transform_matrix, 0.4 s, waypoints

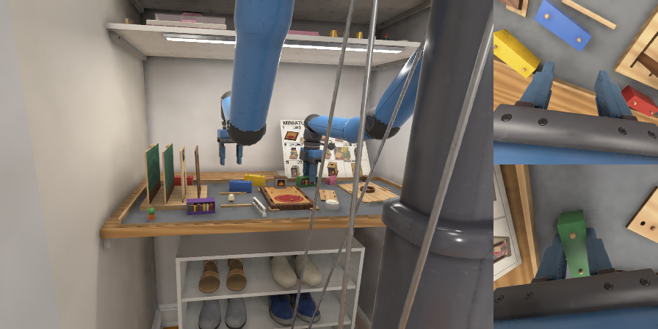R 603 -98 42, 0 0 -100, -97 -25 0, 29. L 588 231 119, 0 0 -100, -22 98 0, 56. Base. Camera -384 322 328, 96 -15 -22, -15 -99 2
right matrix: 0.253 -0.967 0.003 0.603 -0.967 -0.253 0.002 -0.098 -0.001 -0.003 -1.000 0.042; gripper: 0.029
left matrix: -0.976 -0.219 0.003 0.588 -0.219 0.976 -0.002 0.231 -0.003 -0.002 -1.000 0.119; gripper: 0.056
base: 0.000 0.000 0.000

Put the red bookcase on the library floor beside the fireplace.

right matrix: 0.253 -0.967 0.001 0.603 -0.967 -0.253 0.003 -0.098 -0.003 -0.002 -1.000 0.042; gripper: 0.024
left matrix: -0.793 -0.609 0.000 0.602 -0.609 0.793 -0.002 0.275 0.001 -0.001 -1.000 0.113; gripper: 0.057
